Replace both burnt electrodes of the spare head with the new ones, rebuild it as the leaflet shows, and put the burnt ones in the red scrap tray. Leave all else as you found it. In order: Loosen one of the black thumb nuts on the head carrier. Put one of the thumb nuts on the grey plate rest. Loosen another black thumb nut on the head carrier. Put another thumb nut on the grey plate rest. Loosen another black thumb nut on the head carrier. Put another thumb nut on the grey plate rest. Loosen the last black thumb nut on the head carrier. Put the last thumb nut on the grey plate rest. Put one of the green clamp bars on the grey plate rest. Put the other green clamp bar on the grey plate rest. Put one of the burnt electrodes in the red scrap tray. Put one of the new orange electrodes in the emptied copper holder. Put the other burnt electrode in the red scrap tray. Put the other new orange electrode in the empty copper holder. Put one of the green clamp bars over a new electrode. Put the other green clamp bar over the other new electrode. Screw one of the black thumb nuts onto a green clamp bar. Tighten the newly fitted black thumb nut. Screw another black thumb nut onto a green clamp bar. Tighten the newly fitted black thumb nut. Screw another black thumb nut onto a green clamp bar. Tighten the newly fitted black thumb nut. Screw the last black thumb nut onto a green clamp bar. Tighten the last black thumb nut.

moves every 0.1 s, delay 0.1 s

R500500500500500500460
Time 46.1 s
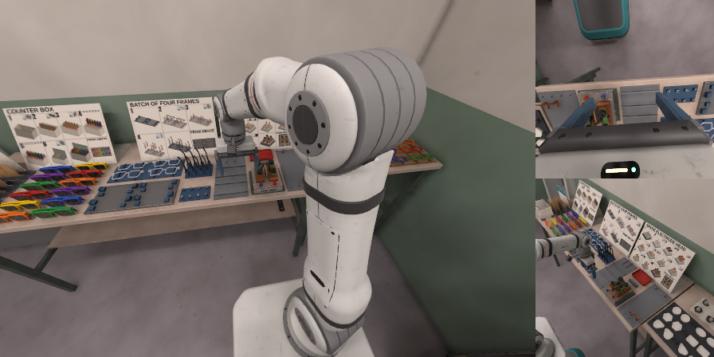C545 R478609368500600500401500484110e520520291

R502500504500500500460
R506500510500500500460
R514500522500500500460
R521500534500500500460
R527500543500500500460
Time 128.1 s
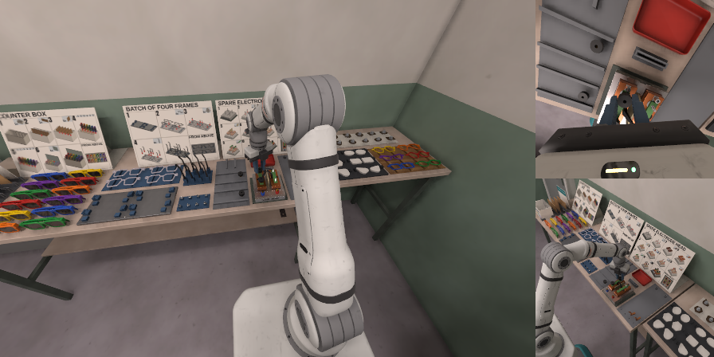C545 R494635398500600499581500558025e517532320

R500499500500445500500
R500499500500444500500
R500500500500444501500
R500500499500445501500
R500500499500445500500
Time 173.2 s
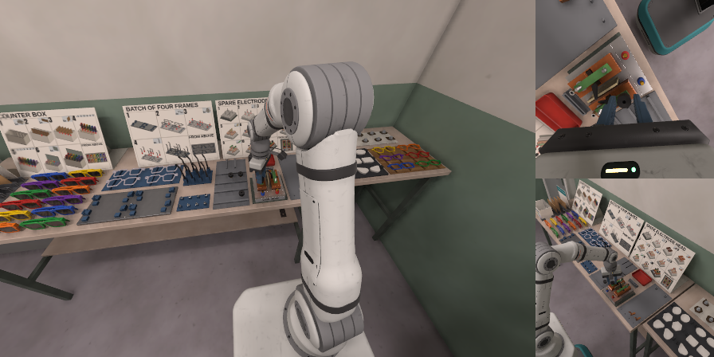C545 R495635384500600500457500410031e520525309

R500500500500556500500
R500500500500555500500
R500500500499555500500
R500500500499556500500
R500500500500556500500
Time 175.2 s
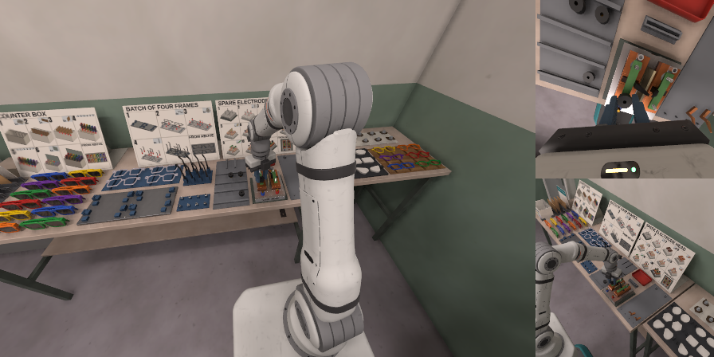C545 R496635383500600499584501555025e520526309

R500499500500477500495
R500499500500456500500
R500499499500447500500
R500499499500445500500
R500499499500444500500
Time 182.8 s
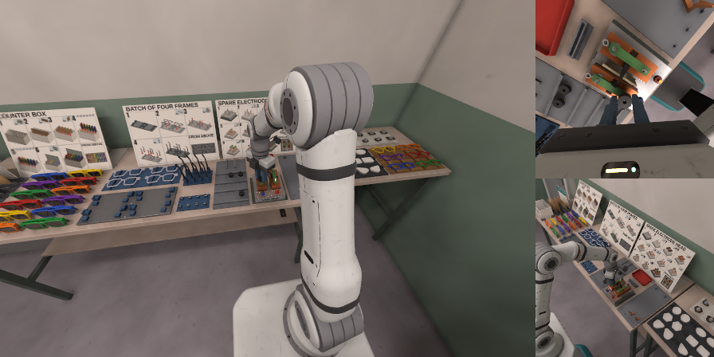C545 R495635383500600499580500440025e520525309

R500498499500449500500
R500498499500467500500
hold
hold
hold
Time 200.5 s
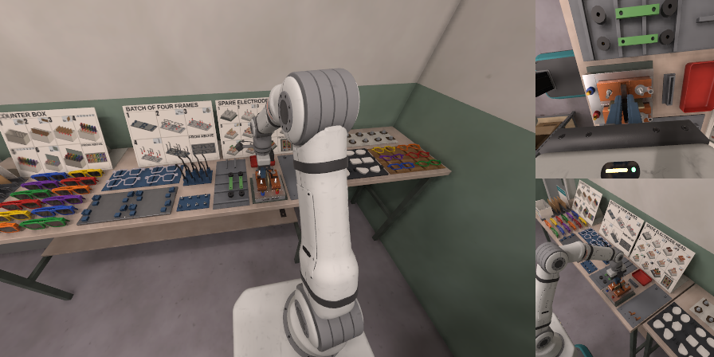C545 R498635391500600500486500599009e519529315

R497476520
R494483536
R492490549
R491497557
R490501558
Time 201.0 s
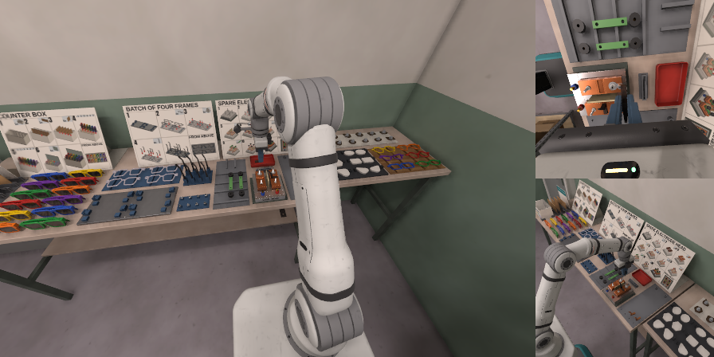C545 R495626408500600499486501599009e518533322

R490506556
R490514552
R493526540
R495534527501499500500
R497529513
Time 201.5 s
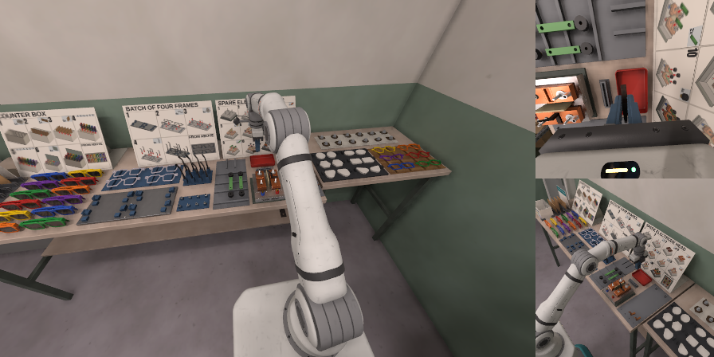C545 R491634434500600499486501599009e513555345

R499520504
R500510500
hold
hold
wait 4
R501505499
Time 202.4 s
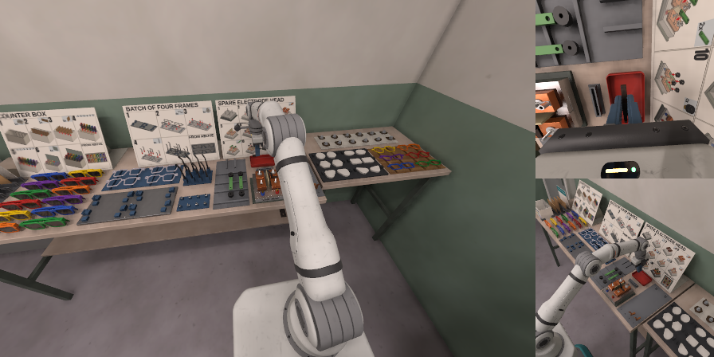C545 R490642436500600500485500599009e512560349

R502511498
R502518499500501500500
R501522499
R501521499
R500515499
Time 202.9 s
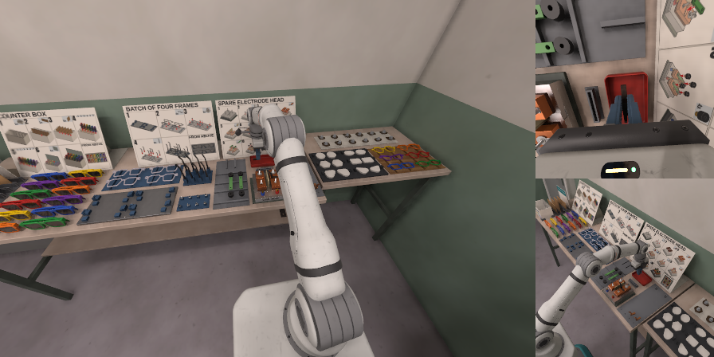C545 R491649436500600500486500599009e512562350

R500507500
R500502500
hold
hold
R500500500500500500514
R500500500500500500513
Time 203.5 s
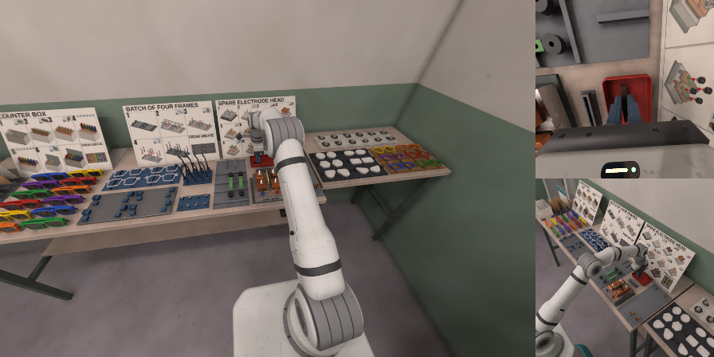C545 R491653436500600500486500599009e512563351

hold
hold
hold
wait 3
R500491500
R500482500
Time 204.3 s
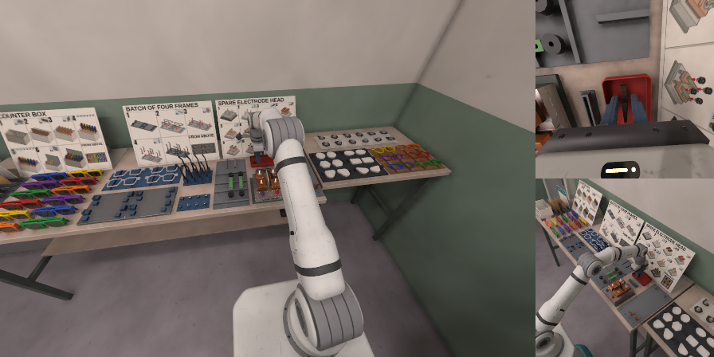C545 R491653436500600500486500599022e512563351

R500472499
R502469498500501500505
R509476494500507500500
R518486488500515500500
R531494479499523500500
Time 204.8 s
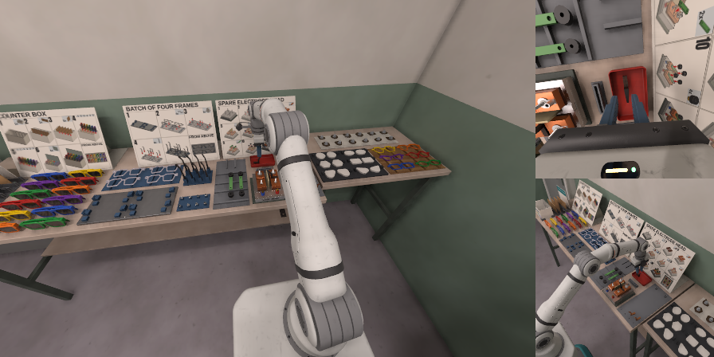C545 R494640434500600500493500600027e514558348

R542496472499529500497
R548497468500532500500
R549498466500532499500
R549499465500532499500
R550500465499532500500
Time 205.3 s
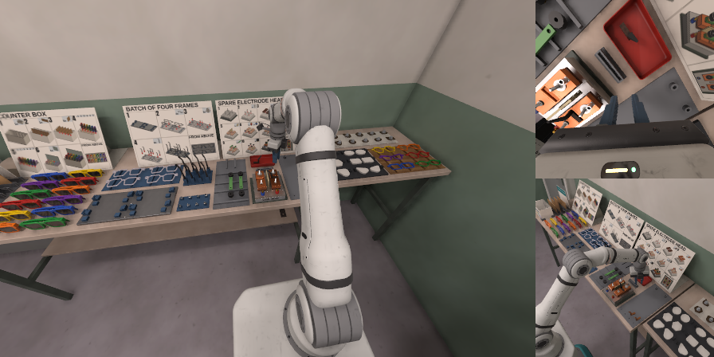C545 R516639418500600500546500589024e524542336

R550500465499532500500
R550500466499532499500
R550500466500532499500
R549500467500532500500
R546500468500531500500
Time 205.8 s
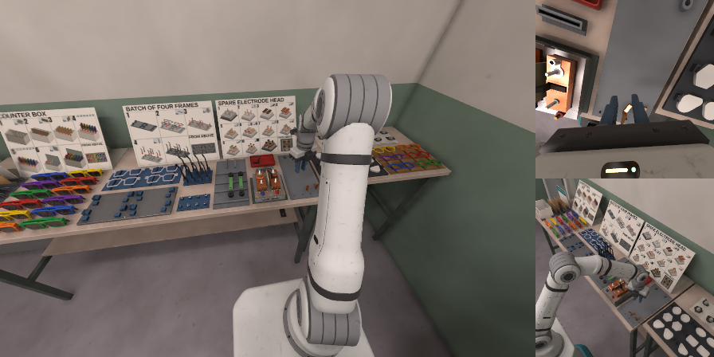C545 R540639401500600500585500552024e536532322

R541501472499528499500
R530502479499520499500
R518502488500513499500
R508501494
R503500498499502500500
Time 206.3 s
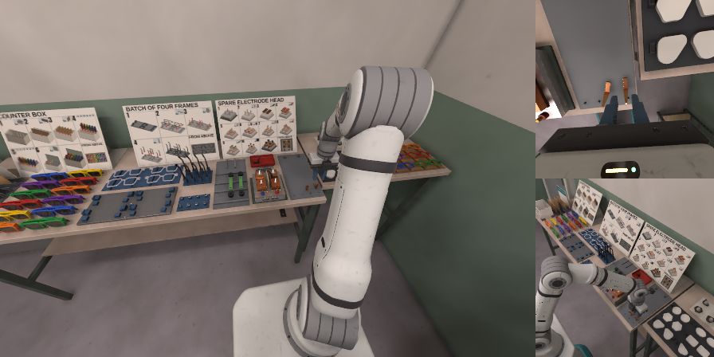C545 R558640388500600500600500509024e542527314

hold
R499500501500500500500
R499500500
hold
hold
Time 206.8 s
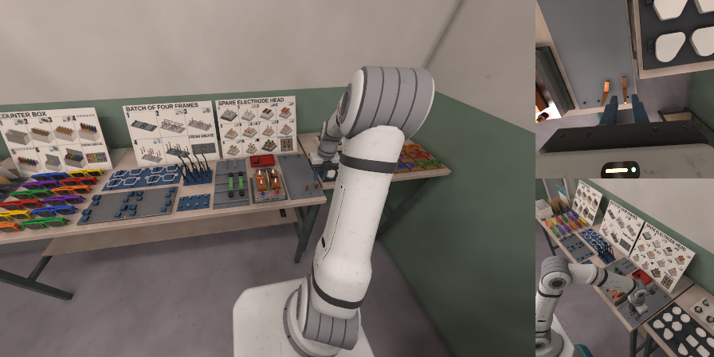C545 R559640388500600499600500509024e543527314

R500506500500501500500
R500512499
R500520500500501500500
R500525500
R500525500
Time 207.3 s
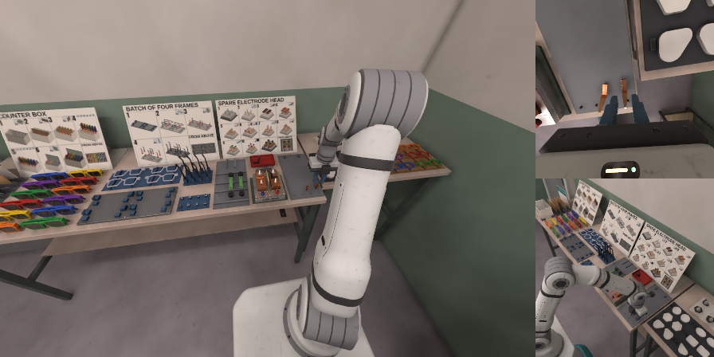C545 R559646388500600499600500507024e543529316

R500520500
R500511500
hold
hold
R500499500500500500482
hold
